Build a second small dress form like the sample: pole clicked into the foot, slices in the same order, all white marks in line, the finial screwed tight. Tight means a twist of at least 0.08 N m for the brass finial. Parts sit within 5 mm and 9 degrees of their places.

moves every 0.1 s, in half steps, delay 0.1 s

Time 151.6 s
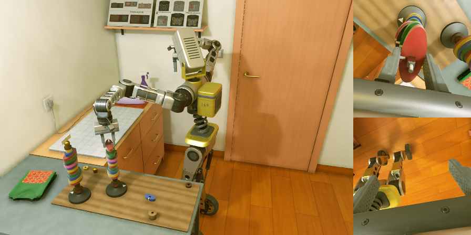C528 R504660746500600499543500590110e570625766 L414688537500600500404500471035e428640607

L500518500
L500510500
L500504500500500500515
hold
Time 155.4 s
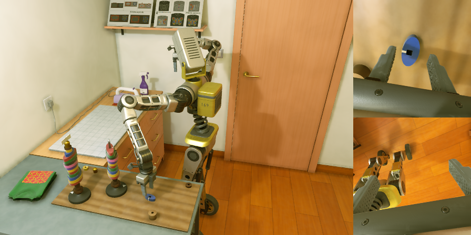C528 R504660746500600499543500590110e570625766 L459748521500600500550500587050e435647571

L512544493
L505538496
L500522500
hold
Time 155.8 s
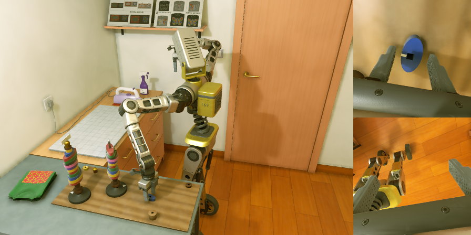C528 R504660746500600499543500590110e570625766 L461757519500600500550500587050e437651565

hold
L502500501500500500460
L500500500500500500460
L500500500500500500464
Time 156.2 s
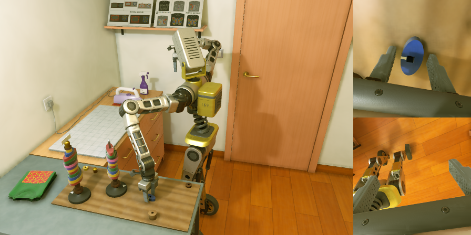C528 R504660746500600499543500590110e570625766 L461757519500600500550500587036e437651565

hold
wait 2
L497474501500486500500
L492444504500470500500
L481422511500450500500
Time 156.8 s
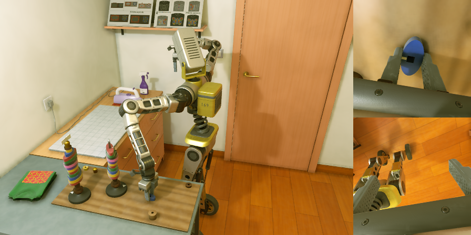C528 R504660746500600499543500590110e570625766 L461755519500600500546500589030e437651566

L472410517500430500500
L465406520500420500500
L461408522500418500500
L458410527502416501500
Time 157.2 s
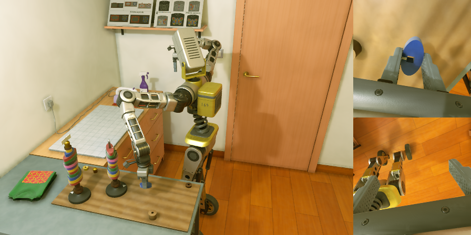C528 R504660746500600499543500590110e570625766 L455737523500600499500501600030e432643579

L457410529502416501500
L456406531501416498500
L455402532501416498500
L452400536500416500500
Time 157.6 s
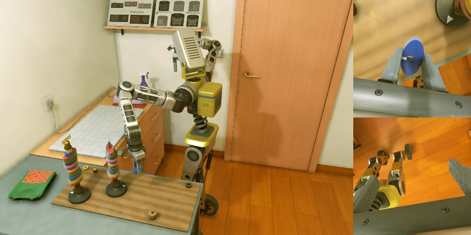C528 R504660746500600500543500590110e570625765 L446716529500600500441500581030e430637595

L452396536502416501500
L450394536502418501500
L450394536503420499500
L449398534501424498500
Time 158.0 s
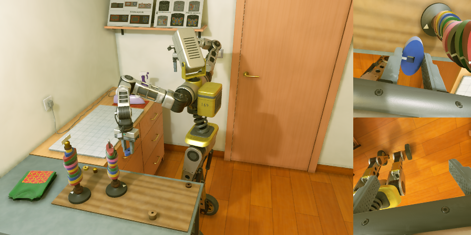C528 R504660746500600499543500590110e570625766 L436694537499600499405499531030e431634609

L449408526500430500500
L452434511502442501500
L458464501502456501500
L476486496500476500500e503494492
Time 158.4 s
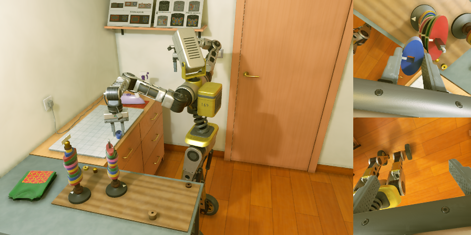C528 R504660746500600499543500590110e570625766 L425674543500600500402500480030e432632613

hold
hold
hold
L487502491500500500509
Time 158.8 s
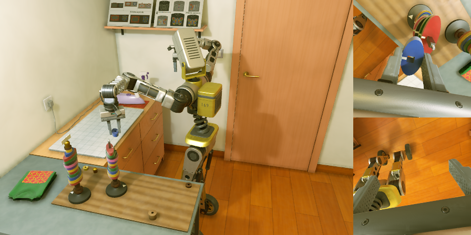C528 R504660746500600499543500590110e570625765 L422672542500600500405500469030e432632612

L477502485
L471506479
L471508479502502501509
L476506482
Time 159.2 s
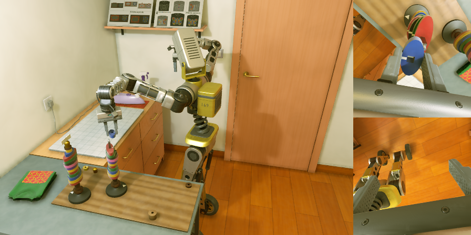C528 R504660746500600499543500590110e570625765 L418673539500600500405500469031e431632609

L484506487
L492512494500500500509
L497520498
L500524500
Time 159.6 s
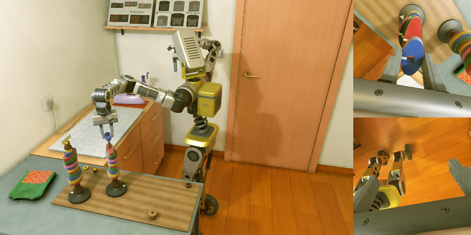C528 R504660746500600499543500590110e570625765 L414675537500600501405500470031e431633605

L500526500
L500526500
L500528500
L500532500
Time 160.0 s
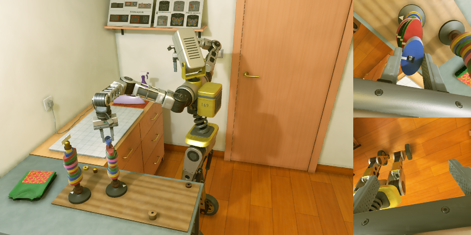C528 R504660746500600499543500590110e570625765 L414681536500600501405500470031e430636606

L500534500
L500528500
L500520500
L500510500
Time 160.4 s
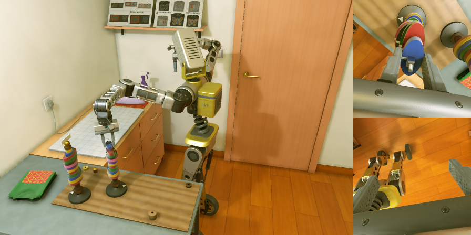C528 R504660746500600499543500590110e570625765 L414687536500600501405500470031e429639606

L500504500499500502514
hold
hold
hold
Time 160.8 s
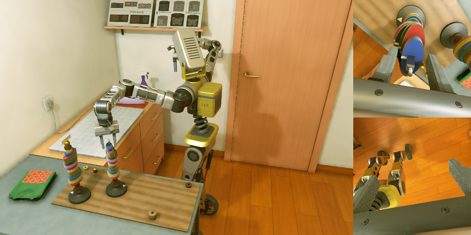C528 R504660746500600499543500590110e570625765 L414689536499600500405499470045e428639607

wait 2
L494478508499500497500
L485460519
L463464538496506499500
L441484557494512498500
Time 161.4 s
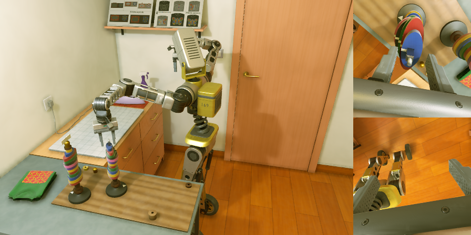C528 R504660746500600499543500590110e570625765 L412684538500600500405500470045e429638608

L425512566492518497500
L423538566491522499500
L425556563491526499500
L429566556489530498500
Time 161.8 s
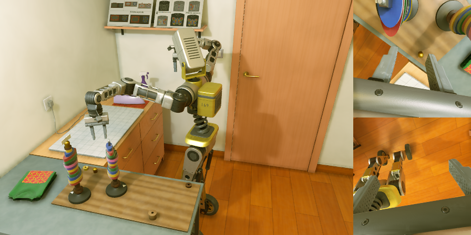C528 R504660746500600499543500590110e570625765 L398686552501600494402500482045e429642619

L434574553488534500500
L436578549487536501500
L440582547486536503500
L443586546486538503500
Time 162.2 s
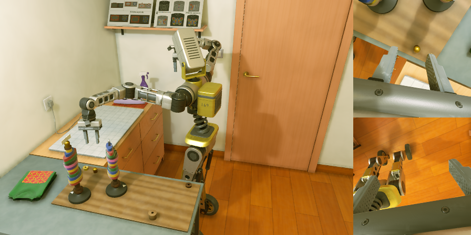C528 R504660746500600499543500590110e570625765 L383702564499599485400501507045e429653628

L449590545488542504500
L451592542487544506500
L454592541486548507500
L456594541487550508500
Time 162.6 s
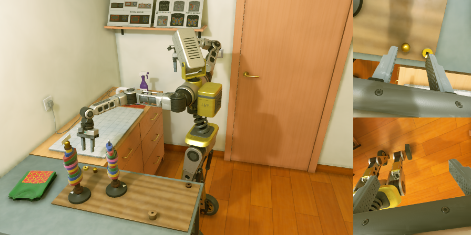C528 R504660746500600499543500590110e570625765 L372722574491597476407500537045e431665634

L460592536490554508500
L466584530490556508500
L475566520493552507500
L485544509497544505500
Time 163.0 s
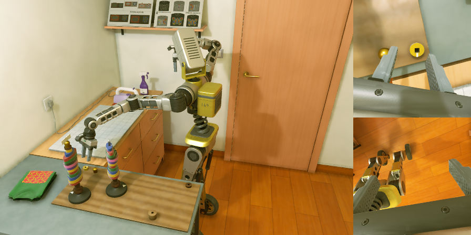C528 R504660746500600499543500590110e570625765 L363742582476594475429500571045e434676637

L492520502499526504500
hold
L500500500500502500500
hold
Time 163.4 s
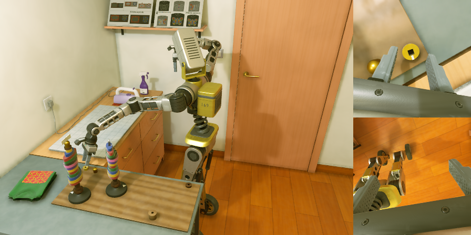C528 R504660746500600499543500590110e570625765 L361748583468593480446500584045e434679637

L501502498
L501520498
L500540500500502500500
L496544499
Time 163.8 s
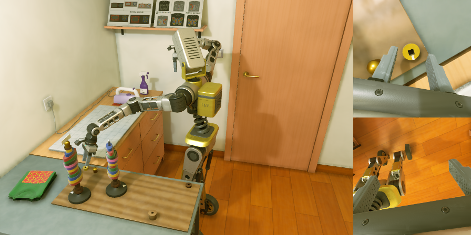C528 R504660746500600499543500590110e570625765 L361749583468593480446500584045e434680636

L493536496
L495520497
hold
hold
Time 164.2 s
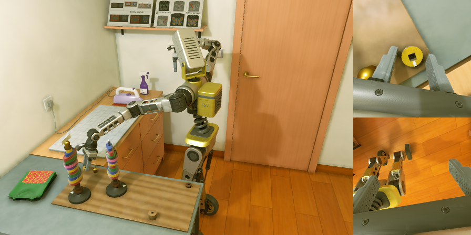C528 R504660746500600499543500590110e570625765 L360757582468593480447500585045e434684633

L500500500500500500460
L500500500500500500460
L500500500500500500471
hold
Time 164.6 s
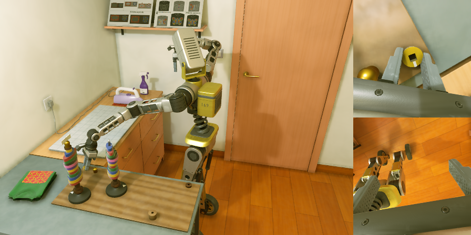C528 R504660746500600499543500590110e570625765 L360757582468593480447500585029e434684633

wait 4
L501476498
L504448493500502500500
L510420485500504500500
L516404479500506500500
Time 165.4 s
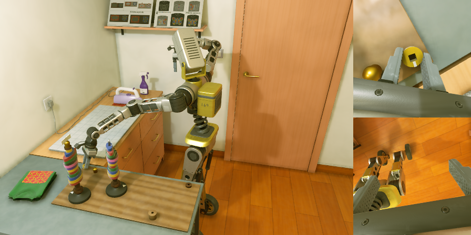C528 R504660746500600499543500590110e570625765 L360752582468593480448500585029e434681634

L522394474501508498500
L530392469499510497500e496434509
L536394467498512499500e495432504
L541396467500514500500
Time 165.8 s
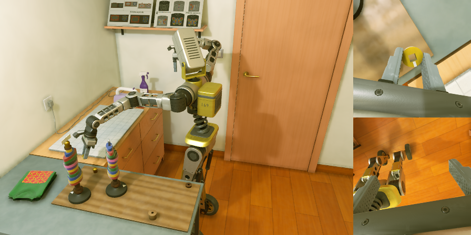C528 R504660746500600499543500590110e570625765 L365729576467593482453500588029e433668638

L545398468500514500500
L548400467501514498500
L554404466501516498500
L559406465500518500500
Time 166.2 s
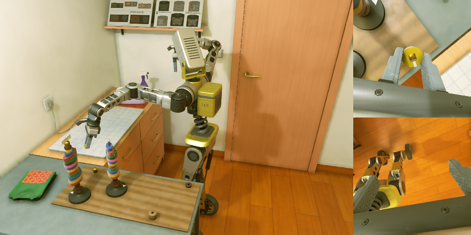C528 R504660746500600499543500590110e570625765 L375707569465593486463500593029e433655637

L565410466500518500500
L571414465499520497500
L576420464499522497500
L580428462500524500500
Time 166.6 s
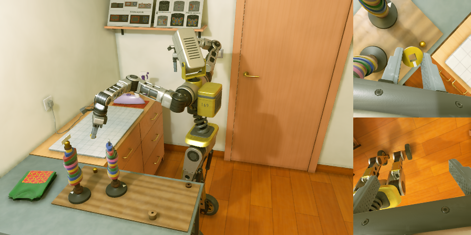C528 R504660746500600499543500590110e570625765 L389686561464593491476500597029e434641634

L587438459500526500500
L592448455500528500500
L590466451501532498500
L580486447501534498500
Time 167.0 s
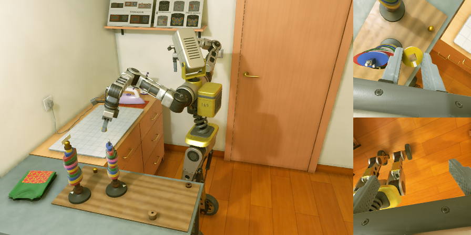C528 R504660746500600499543500590110e570625765 L408672552462593498496500600029e436629625

L554502451500532500500
L525512462498526499500
L509510479498516499500
hold
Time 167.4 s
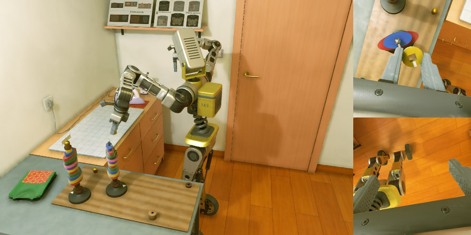C528 R504660746500600499543500590110e570625765 L420672542463593507519500598029e437622610

hold
L490502493500500500509
L480502487
L476504482
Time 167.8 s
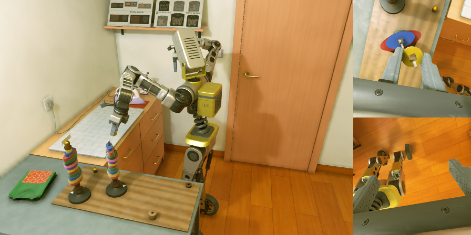C528 R504660746500600499543500590110e570625765 L419672541463593508522500598029e437622609

L476506482500502500509
L481506485
L485506490
L493512496499500502509
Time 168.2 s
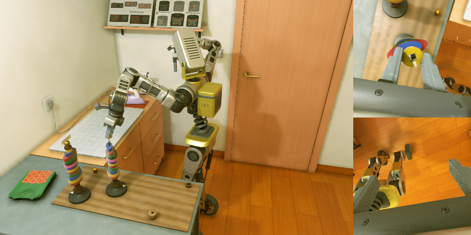C528 R504660746500600499543500590110e570625765 L415673537464593509523500597030e436623605

L498520499
L500524500
L500526500
L500526500
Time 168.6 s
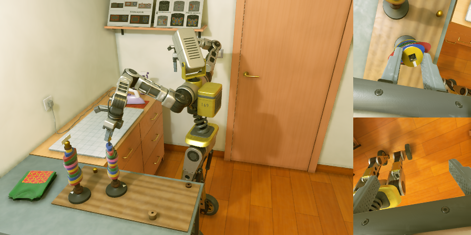C528 R504660746500600499543500590110e570625765 L414677537463593509523500597030e435624604

L500526500
L500524500
L500520500
L500512500
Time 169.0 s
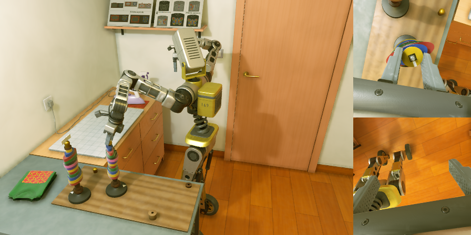C528 R504660746500600499543500590110e570625765 L414683537463593509523500597030e434626604

L500504500500500500515
hold
hold
hold
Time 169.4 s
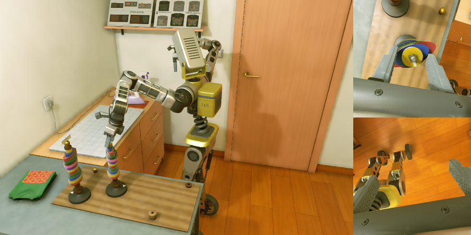C528 R504660746500600499543500590110e570625765 L414684537463593508523500597045e434627604

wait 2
L513480499501500498500
L533464498499498497500
L567472496499492494500
L594492499499488490505
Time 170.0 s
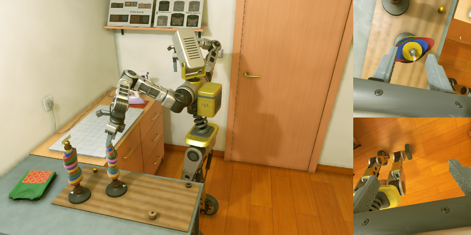C528 R504660746500600499543500590110e570625765 L417680536464593508522500597045e435625604

L604522499499482487500
L605546500497478486500
L603562501499474487500
L598568500499472487500
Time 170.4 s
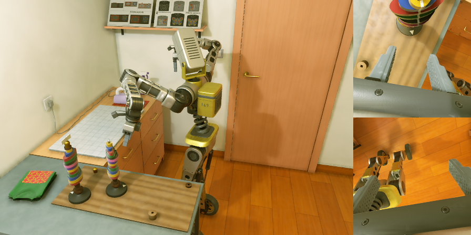C528 R504660746500600499543500590110e570625765 L438684536471596503509500600050e435625604

L595574501500472486500
L594574502502472487500
L593576501503470488500
L592576503502470489500
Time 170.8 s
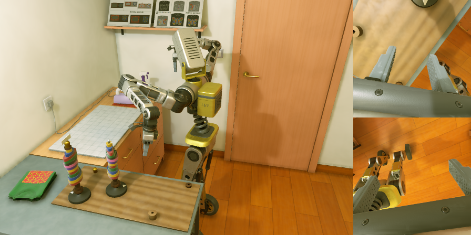C528 R504660746500600499543500590110e570625765 L460699536480598498488500599050e433630597

L590576504502470489500
L589576503503470488500
L589578503503470488500
L588580505504472491500
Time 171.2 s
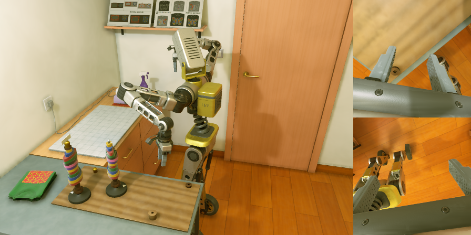C528 R504660746500600499543500590110e570625765 L479716537488599496466500594050e433636582

L587580510504474491500
L584580510504476491500
L577578510504478491500
L570574510504482493500
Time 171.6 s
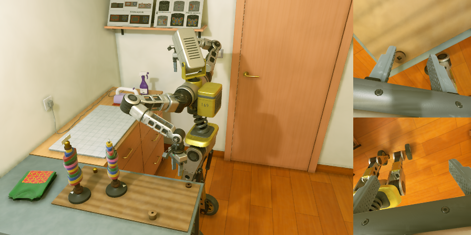C528 R504660746500600499543500590110e570625765 L499734538496600498447500585050e441645562

L549562509503488495500
L528546504
L511524502499498497500
L502508501
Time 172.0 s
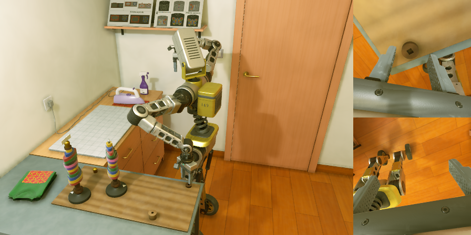C528 R504660746500600499543500590110e570625765 L510748540500600500439500580050e451652549

hold
hold
L507518507500502500500
L512538510500504500500
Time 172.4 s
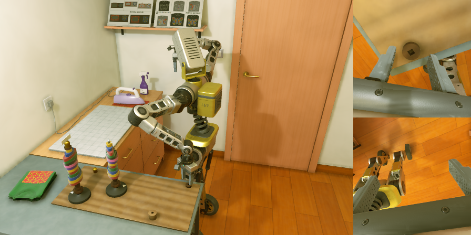C528 R504660746500600499543500590110e570625765 L510749540501600500439500579050e451653549

L510544507
L503536502500502500500
L502520501
hold
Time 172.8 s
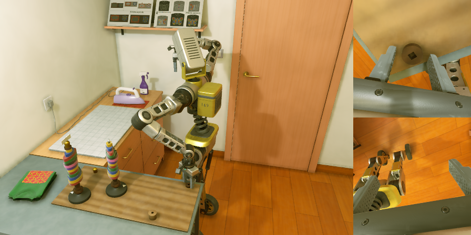C528 R504660746500600499543500590110e570625765 L512757541500600500441500581050e456656544

hold
L500500500500500500460
L500500500500500500460
L500500500500500500464
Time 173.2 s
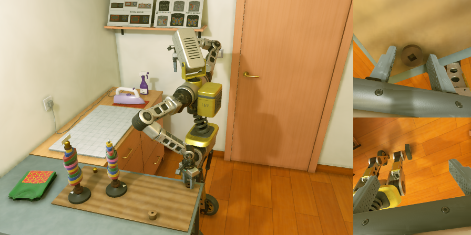C528 R504660746500600499543500590110e570625765 L512758542500600500441500581036e457656544

hold
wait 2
L497474498500496500500
L491444492500492500500
L473420482500490500500
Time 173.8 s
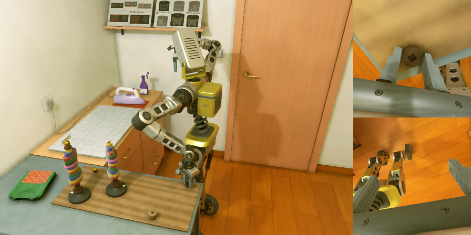C528 R504660746500600499543500590110e570625765 L512756541500600500440500580032e455656545

L455408470500486500500
L437406465502482501500
L424412462502480501500
L416418464500480500500
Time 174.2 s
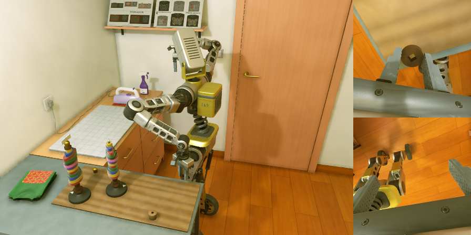C528 R504660746500600499543500590110e570625765 L503737536500600500432500573032e443647558

L408422468500480500500
L404424475499482502500
L402426481499484502500
L403426491502484501500
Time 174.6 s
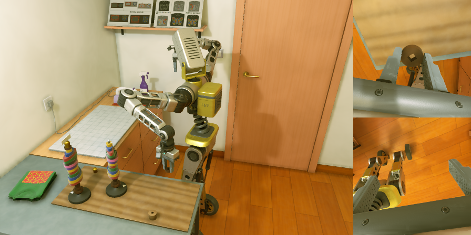C528 R504660746500600499543500590110e570625765 L483719529500600500422501563032e434640577

L403424498502486501500
L403424506500488500500
L403426513500488500500
L403426520500490500500
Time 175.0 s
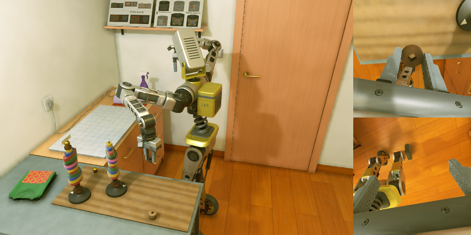C528 R504660746500600499543500590110e570625765 L462703529501600500416501554032e430637593

L404424525501490503500e497496555
L406426529501492503500e500494548
L407428532502494501500
L407434532500496500500
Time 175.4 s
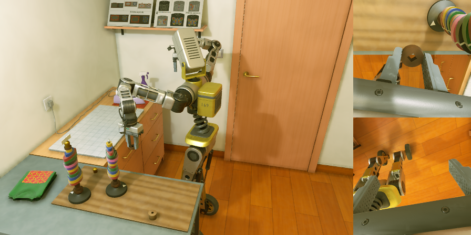C528 R504660746500600499543500590110e570625765 L441686534500600500412500548032e430636606

L412442528500496500500
L427464516e509482508
L446484503e511476498
L471494497e508482496
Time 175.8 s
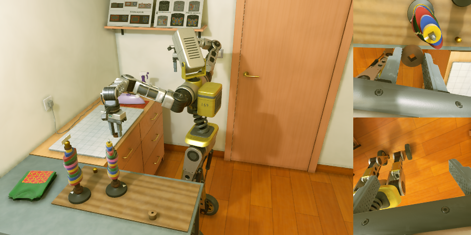C528 R504660746500600499543500590110e570625766 L422674540501600500411501546032e431633610

L491498499
hold
hold
L489504491500502500509
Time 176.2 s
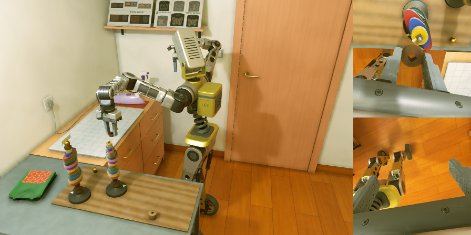C528 R504660746500600499543500590110e570625765 L418673540500600500411500546032e432631610

L478506483
L480508482500502500509
L488508490499502502509
L493512496
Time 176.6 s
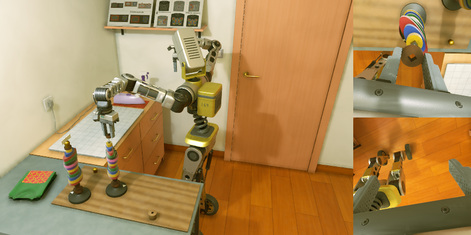C528 R504660746500600499543500590110e570625765 L415674537501600500412500547033e431632607

L498518499
L500522500500500500509
L500522500
L500520500
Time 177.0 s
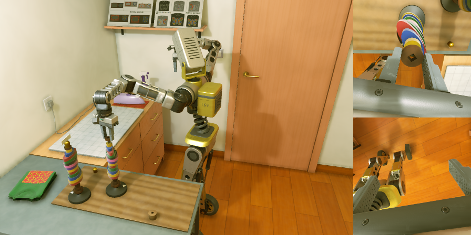C528 R504660746500600499543500590110e570625765 L414678537500600500412500547033e431633607

L500518500
L500512500
L500504500500500500514
hold
